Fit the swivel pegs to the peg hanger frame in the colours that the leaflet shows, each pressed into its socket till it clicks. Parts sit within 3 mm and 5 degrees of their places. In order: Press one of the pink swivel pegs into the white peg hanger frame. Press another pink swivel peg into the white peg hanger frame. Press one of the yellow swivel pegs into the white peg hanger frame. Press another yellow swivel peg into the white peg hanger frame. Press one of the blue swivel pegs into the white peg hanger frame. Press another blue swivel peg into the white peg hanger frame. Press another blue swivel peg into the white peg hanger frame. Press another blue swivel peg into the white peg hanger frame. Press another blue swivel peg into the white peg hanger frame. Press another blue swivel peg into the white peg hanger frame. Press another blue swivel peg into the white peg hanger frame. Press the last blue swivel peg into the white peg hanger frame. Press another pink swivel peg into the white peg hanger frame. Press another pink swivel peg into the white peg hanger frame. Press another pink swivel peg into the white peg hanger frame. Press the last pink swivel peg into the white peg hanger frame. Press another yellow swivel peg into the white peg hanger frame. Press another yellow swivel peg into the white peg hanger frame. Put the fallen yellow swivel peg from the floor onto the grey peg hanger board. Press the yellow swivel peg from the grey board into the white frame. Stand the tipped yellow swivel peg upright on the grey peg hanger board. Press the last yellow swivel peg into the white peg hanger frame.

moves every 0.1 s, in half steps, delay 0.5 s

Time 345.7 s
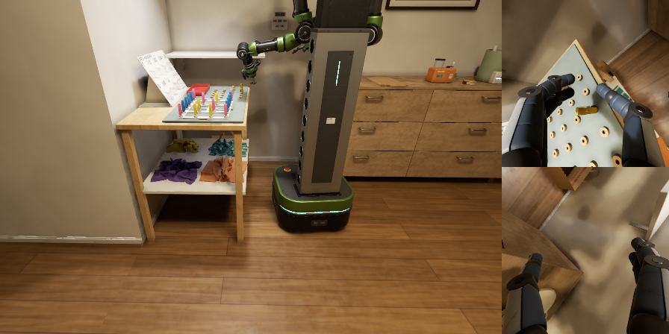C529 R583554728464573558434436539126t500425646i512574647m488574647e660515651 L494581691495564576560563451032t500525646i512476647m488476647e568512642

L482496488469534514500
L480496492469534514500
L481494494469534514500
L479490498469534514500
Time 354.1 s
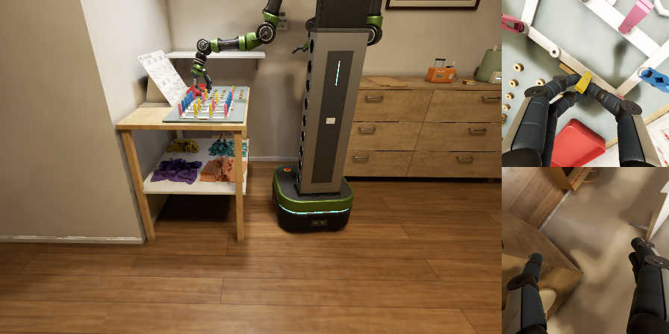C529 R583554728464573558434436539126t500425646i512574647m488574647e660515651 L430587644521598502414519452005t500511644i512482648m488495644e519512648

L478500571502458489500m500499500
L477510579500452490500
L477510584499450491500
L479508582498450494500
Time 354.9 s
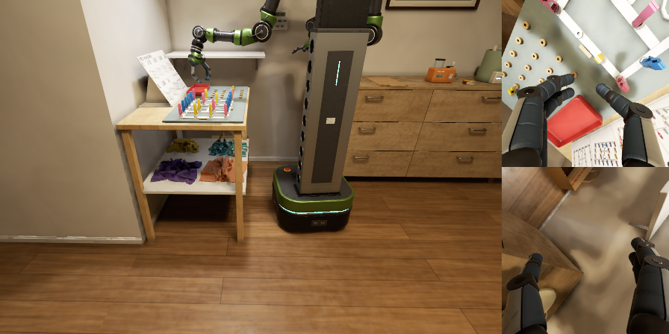C529 R583554728464573558434436539126t500425646i512574647m488574647e660515651 L427573656525596508429524434032t500525645i512476647m488476647e510509652

L489502576495450506500
L491502574495450506500
L494502572494450509500
L497502570494450509500
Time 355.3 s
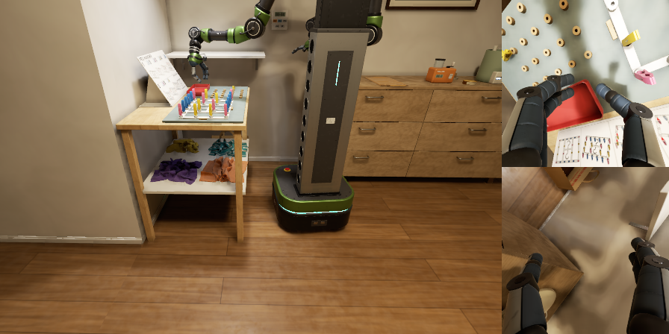C529 R583554728464573558434436539126t500425646i512574647m488574647e660515650 L424575670524596513451524416032t500525645i512476647m488476647e501505657

L500504568494450512500
L504504565494450512500
L506504561494452512500
L509504559494452512500
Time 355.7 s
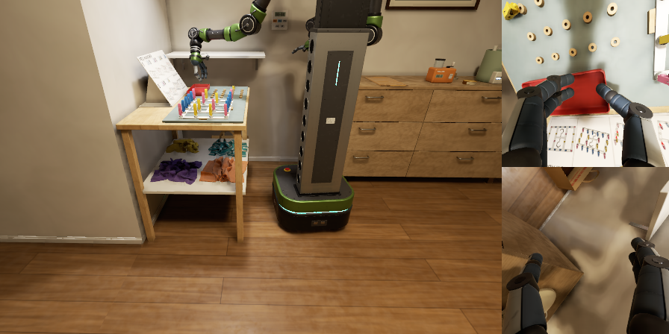C529 R583554728464573558434436539126t500425646i512574647m488574647e660515650 L421576683516597516476520405032t500525645i512476647m488476647e496501664

L514504556494452512500
L517504554494452512500
L521506548494450512500
L523506547495450513500
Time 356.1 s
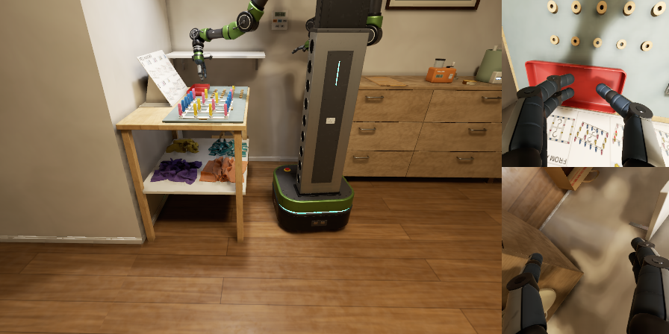C529 R583554728464573558434436539126t500425646i512574647m488574647e660515650 L421577694505599515503515401032t500525645i512476647m488476647e494498670

L530506543494450512500
L533508541495452511500
L538508537494452509500
L541510535494452509500
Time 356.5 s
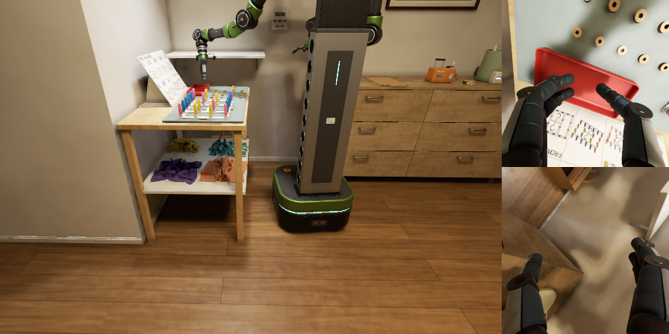C529 R583554728464573558434436539126t500425646i512574647m488574647e660515650 L422578703496599512526512404032t500525645i512476647m488476647e493496674

L546510531493450507500
L551512528493450505500
L556512525493450505500
L561512521494450502500
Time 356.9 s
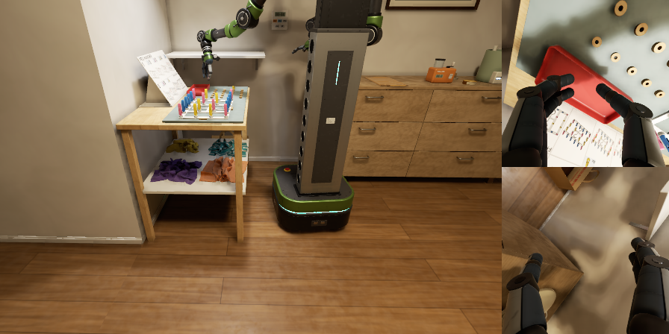C529 R583554728464573558434436539126t500425646i512574647m488574647e660515650 L426579711486599505554512417032t500525645i512476647m488476647e494495679

L567512520494450502500
L569512518493450500500
L573512518493450497500
L576512515492450496500
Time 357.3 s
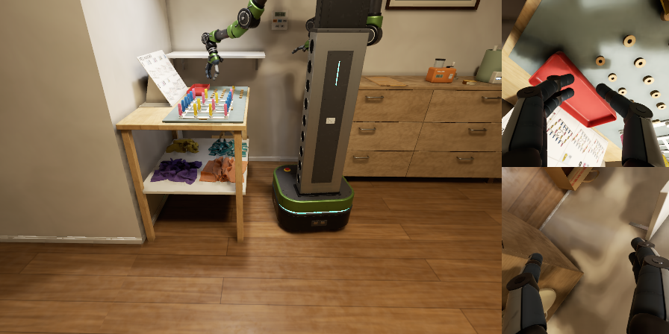C529 R583554728464573558434436539126t500425646i512574647m488574647e660515650 L434582717481598496575511434032t500525645i512476647m488476647e496495682

L582512514493450493500
L586512511492450491500
L589510509490452490500
L588508508491454487500
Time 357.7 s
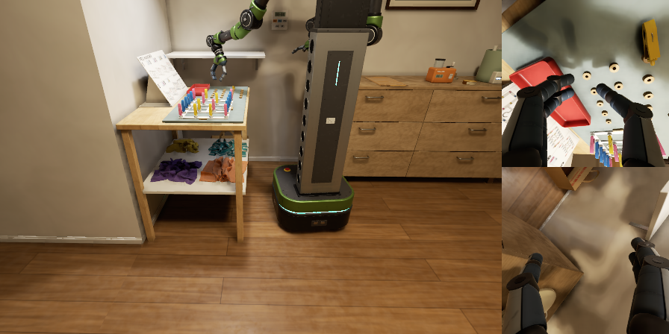C529 R583554728464573558434436539126t500425646i512574647m488574647e660515650 L444584720483598487590510458032t500525645i512476647m488476647e500497683

L564512505493468490500
L536514502
L514512500
hold
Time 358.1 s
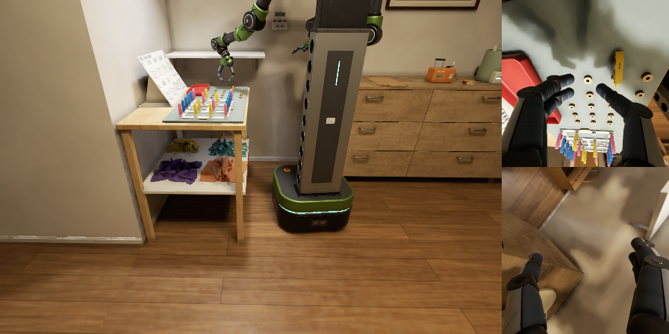C529 R583554728464573558434436539126t500425646i512574647m488574647e660515650 L456586722490597479598506481032t500525645i512476647m488476647e503498683

L502502499
hold
hold
hold
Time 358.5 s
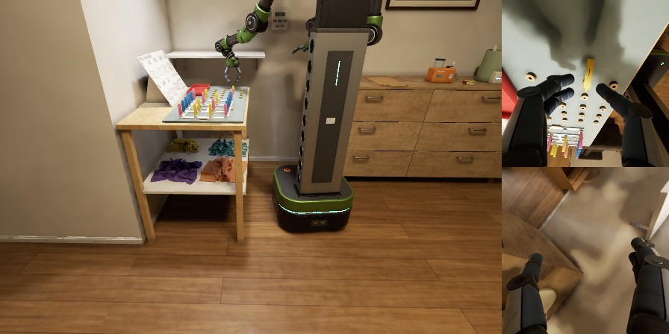C529 R583554728464573558434436539126t500425646i512574647m488574647e660515650 L467589723500596474600500502032t500525645i512476647m488476647e506500683

hold
hold
hold
L503496498
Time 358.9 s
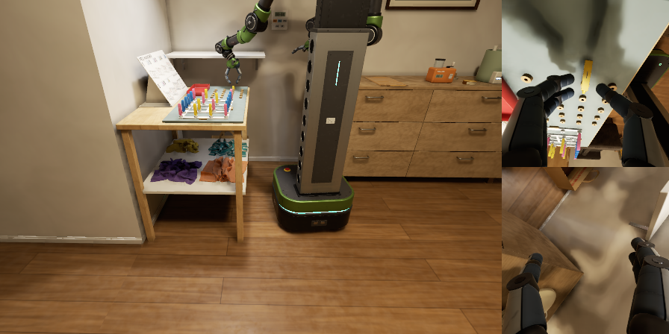C529 R583554728464573558434436539126t500425646i512574647m488574647e660515650 L467589723500596474600500502032t500525645i512476647m488476647e506500683

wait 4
L502512496500502500500
L504526495500506500500
L504536495
L503534498
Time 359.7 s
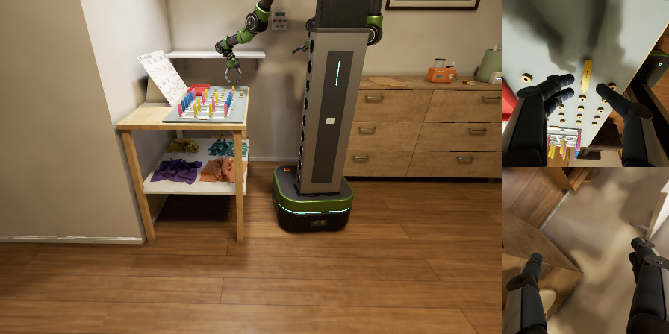C529 R583554728464573558434436539126t500425646i512574647m488574647e660515650 L467589723500597474600500502032t500525645i512476647m488476647e506500682

L503528498
L503518498
L503510498
L502504499
hold
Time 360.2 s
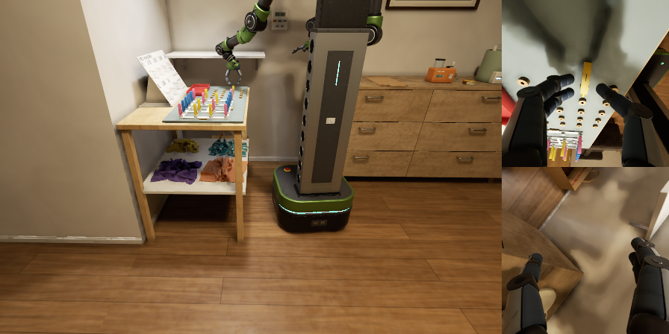C529 R583554728464573558434436539126t500425646i512574647m488574647e660515650 L468594723500596474600500499032t500525645i512476647m488476647e504497685

L502500499
hold
hold
hold
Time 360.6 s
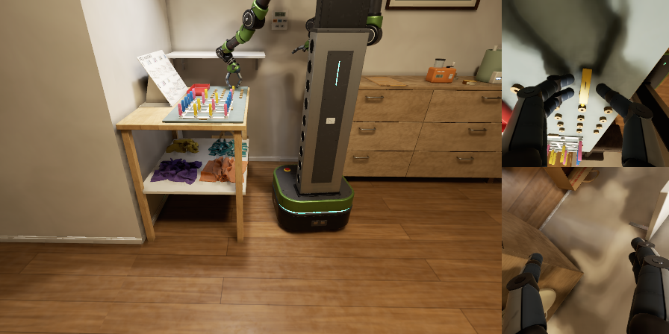C529 R583554728464573558434436539126t500425646i512574647m488574647e660515650 L468597723500596474600500499032t500525645i512476647m488476647e502496687

Lt500496500i500504500m500504500
Li500505500m500505500
Lt500496500i500505500m500505500
Lt500496500i500505500m500505500
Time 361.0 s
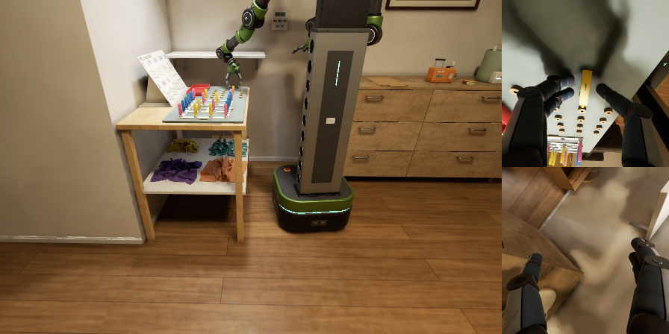C529 R583554728464573558434436539126t500425646i512574647m488574647e660515650 L468598723500596474600500499032t500525645i512476647m488476647e501495688

Lt500496500i500505500m500505500
Lt500496500i500505500m500505500
Lt500496500i500505500m500505500
Lt500496500i500505500m500505500
Lt500496500i500505500m500505500
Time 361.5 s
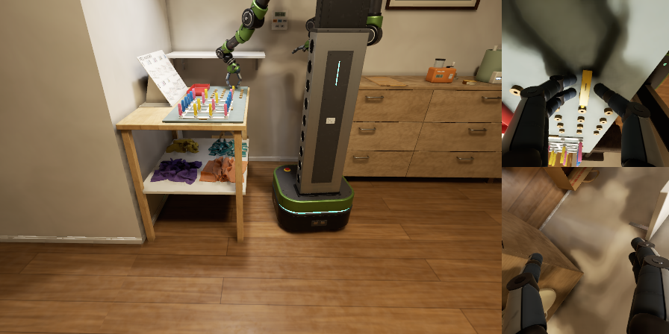C529 R583554728464573558434436539126t500425646i512574647m488574647e660515650 L468597723500596474600500499024t500521645i512480647m488480647e501495688

Lt500501500i500506500m500501500
Lt500495498i500504498m500504498
Lt500489495i500507496m500508496
Lt500484493i500510495m500511495
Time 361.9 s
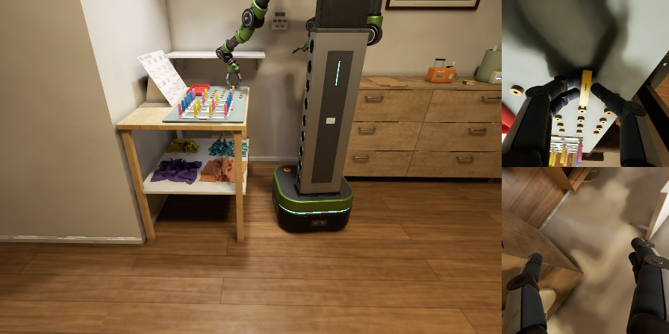C529 R583554728464573558434436539126t500425646i512574647m488574647e660515650 L468597723500596474600500499012t500516645i512486647m488486647e501495688

hold
hold
hold
Lt500487495
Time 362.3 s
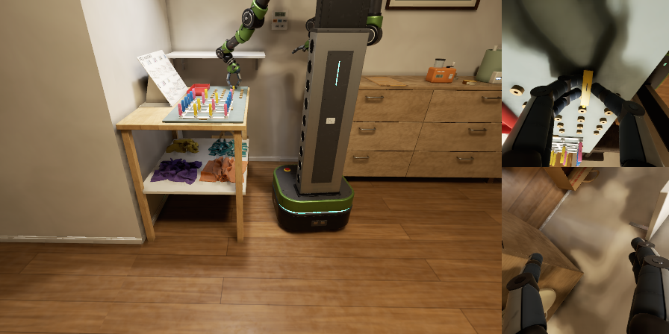C529 R583554728464573558434436539126t500425646i512574647m488574647e660515650 L468597723500596474600500499010t500515645i512489647m488488647e501495688

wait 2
L503494498
L502492499
L502484499
L502472499
L503458498
L503448498
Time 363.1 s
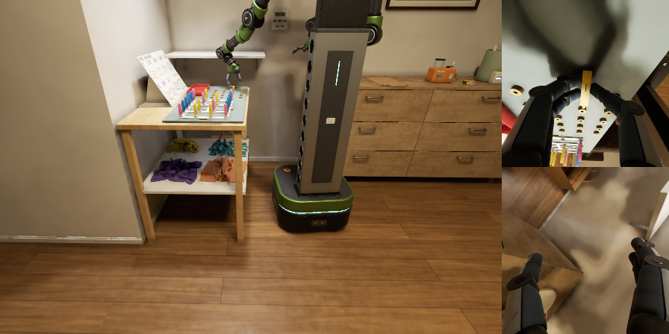C529 R583554728464573558434436539126t500425646i512574647m488574647e660515650 L468597723500596474600500499008t500513644i512489646m488489646e501495688

L502452496
L502462496
L502476496
hold
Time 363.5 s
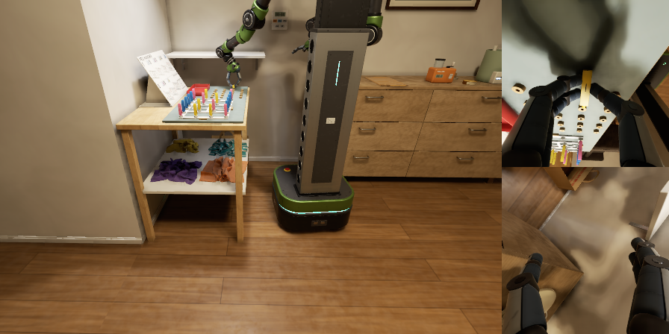C529 R583554728464573558434436539126t500425646i512574647m488574647e660515650 L468596723500596474600500499008t500513645i512489646m488489646e503497686

hold
hold
hold
L488504494516494501500
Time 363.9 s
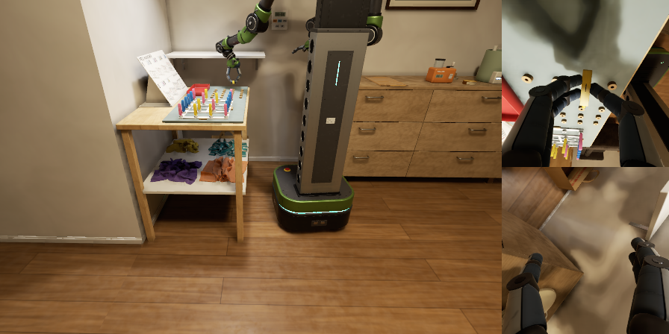C529 R583554728464573558434436539126t500425646i512574647m488574647e660515650 L468588723500597474600500499008t500513645i512489646m488489646e508501681

L477510487529488504500
L468514481541482506500
L464510479546480507500
L464506476547480509500
L466500475546480510500
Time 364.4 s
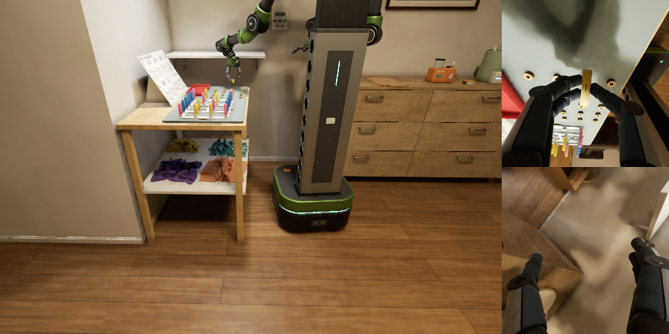C529 R583554728464573558434436539126t500425646i512574647m488574647e660515650 L468587723500596474600500499008t500513645i512489646m488489646e508501681

L469496476545482513500
L472490473545482513500
L474486472545482515500
L476482468545482515500
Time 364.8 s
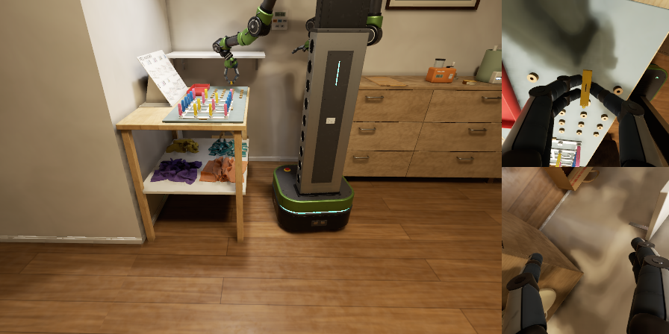C529 R583554728464573558434436539126t500425646i512574647m488574647e660515650 L462589721499600496600502509008t500513645i512489646m488489646e511507670

L480478468544484518500
L483474465545484520500
L488472465544484521500
L491470465544482521500
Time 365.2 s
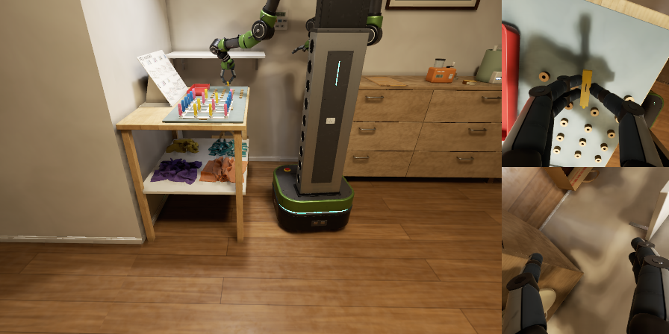C529 R583554728464573558434436539126t500425646i512574647m488574647e660515650 L457589718493598518598504519008t500513645i512489646m488489646e516510663

L495468465542482522500
L499466464543482524500
L506466462541482525500
L510466462541482525500
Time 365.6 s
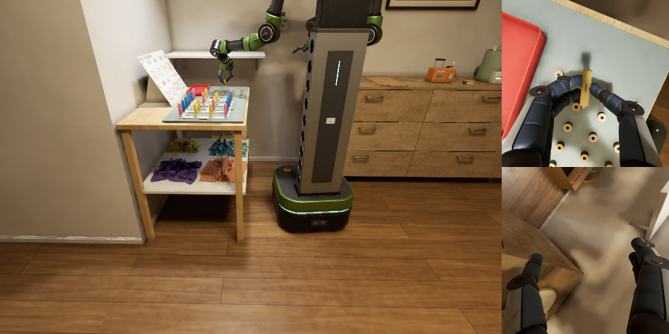C529 R583554728464573558434436539126t500425646i512574647m488574647e660515651 L453585713479588543595507531008t500513644i512489646m488489646e527514652

L514468461540482526500
L520472462540482526500
L527476462540482526500
L533480463540480526500
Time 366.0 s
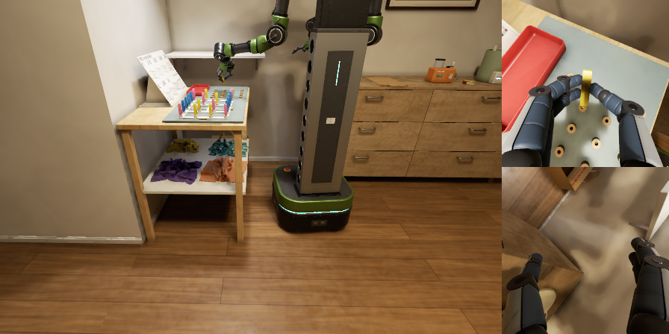C529 R583554728464573558434436539126t500425646i512574647m488574647e660515651 L451580708464572560590510542008t500513644i512489646m488489646e538515648

L541488464538478527500
L548494464537476526500
L558504465537474526500
L565512465536472524500
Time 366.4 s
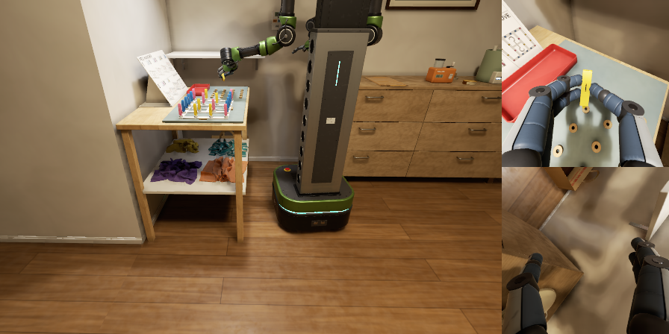C529 R583554728464573558434436539126t500425646i512574647m488574647e660515651 L453575703451553569585511552008t500513644i512489646m488489646e546515646

L578524466533470523500
L591532466532468522500i500511495m500511495
L607544468530464518500
L610550470526464516500
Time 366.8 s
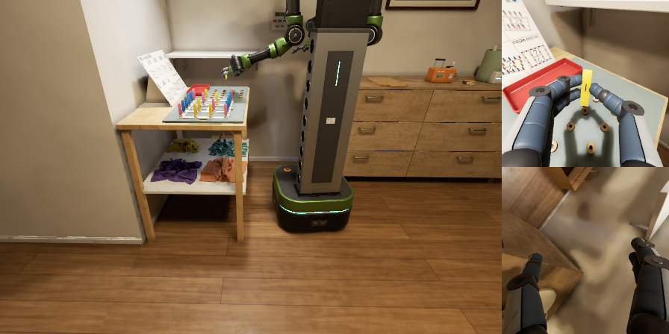C529 R583554728464573558434436539126t500425646i512574647m488574647e660515651 L459572696435526571575510565008t500513644i512489646m488489646e559514647

L585552478517472510500
L548548489
L517540496
L503532498
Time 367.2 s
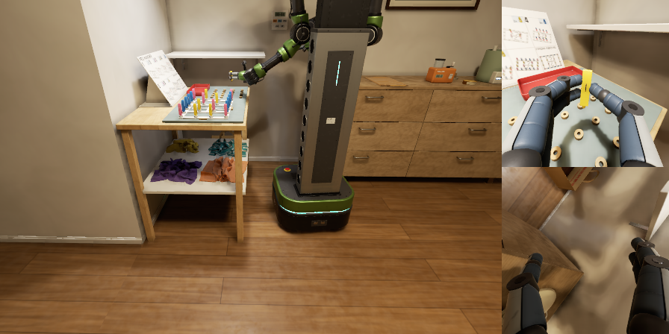C529 R583554728464573558434436539126t500425646i512574647m488574647e660515651 L470575691423507564564505577008t500513644i512489646m488489646e566513649

L499522498
L499514498
hold
hold
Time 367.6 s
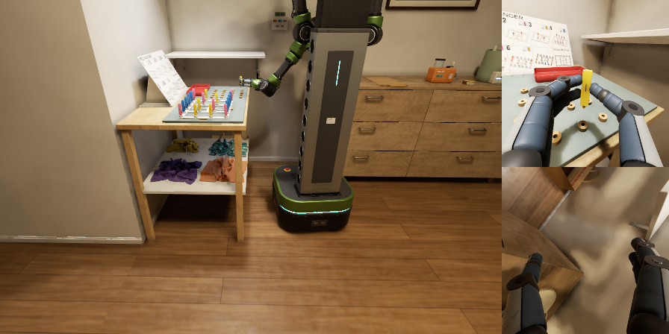C529 R583554728464573558434436539126t500425646i512574647m488574647e660515651 L485583687413494550550500587008t500513645i512489646m488489646e566512649

hold
hold
hold
hold
